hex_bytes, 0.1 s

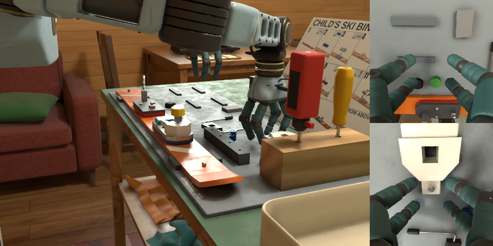R 178 292 840, 0 100 0, -84 0 -54, 34, tips 19 -25 131, 19 25 131, -19 25 131, -19 -25 131. L 60 211 1142, 0 100 0, 34 0 -94, 39, tips 19 28 131, 19 -28 131, -19 -28 131, -19 28 131. Base. Camera 1140, 0 30 95, 100 0 0

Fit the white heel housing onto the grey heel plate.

800800780800800800B25800800800800800800800800800800800800800800800800800800A40800800800800800800800800800800800800800800800
